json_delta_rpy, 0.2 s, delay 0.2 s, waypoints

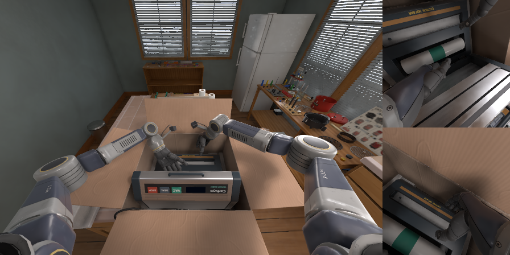R 580 -46 1100, -34 25 -91, 94 9 -33, 69, tips 15 5 124, 21 89 125, 4 88 125, -12 90 121, -28 92 108. L 400 61 1147, -87 -46 -15, -28 23 93, 0, tips 64 -96 79, 23 -80 105, 5 -84 111, -14 -78 106, -31 -69 91. Base. Head 0 41. Camera 119 0 1674, 75 0 -66, 0 -100 0

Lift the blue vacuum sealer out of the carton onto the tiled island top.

{"right": {"position": {"x": 1.6, "y": 0.0, "z": -54.6}, "rotation": {"roll": 0.2, "pitch": 0.4, "yaw": -0.9}, "grip": 0.73, "thumb": {"thumb_x": -0.2, "thumb_y": -0.1, "thumb_z": -0.4}, "index": {"index_x": 0.0, "index_y": -0.4, "index_z": 0.5}, "middle": {"middle_x": -0.1, "middle_y": 2.1, "middle_z": -0.2}, "ring": {"ring_x": 0.0, "ring_y": -0.2, "ring_z": 0.0}, "little": {"little_x": -0.3, "little_y": 0.1, "little_z": 0.5}}, "left": {"position": {"x": -44.3, "y": 0.2, "z": -19.5}, "rotation": {"roll": 0.2, "pitch": 12.6, "yaw": 0.0}, "thumb": {"thumb_x": 0.1, "thumb_y": 0.1, "thumb_z": 0.0}, "index": {"index_x": 0.2, "index_y": -0.7, "index_z": -0.1}, "middle": {"middle_x": 0.0, "middle_y": 0.0, "middle_z": 0.3}, "ring": {"ring_x": 0.0, "ring_y": 0.1, "ring_z": 0.0}, "little": {"little_x": 0.0, "little_y": 0.0, "little_z": -0.1}}, "base": {"forward": -0.1, "left": 0.1, "turn_left": 0.0}, "head": {"pan": 0.0, "tilt": -0.1}}
